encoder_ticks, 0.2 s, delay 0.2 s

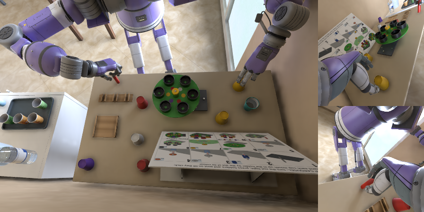R joints 116 78 -85 133 121 -75 -71, 303 -190 64, 0 0 -100, -51 86 0, 25, tips 15 27 124, 24 67 125, 6 67 125, -10 40 66. L joints -26 96 61 103 115 -59 -38, 481 349 101, 0 0 -100, -65 76 0, 60, tips 15 -9 124, 24 -84 126, 6 -85 125, -10 -40 66. Torso joints 313. Camera 782 16 721, -39 -4 -92, 20 97 -13
3363,2933,1079,3556,3428,1200,1240,25,15,27,124,24,67,125,6,67,125,-10,40,66,1753,3138,2737,3220,3352,1377,1618,60,15,-9,124,24,-84,126,6,-85,125,-10,-40,66,313

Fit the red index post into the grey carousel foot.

3362,2935,1078,3558,3425,1204,1243,15,15,31,124,24,61,125,6,60,125,-10,40,67,1753,3138,2737,3220,3352,1377,1618,60,15,-9,124,24,-84,126,7,-85,125,-10,-40,66,313
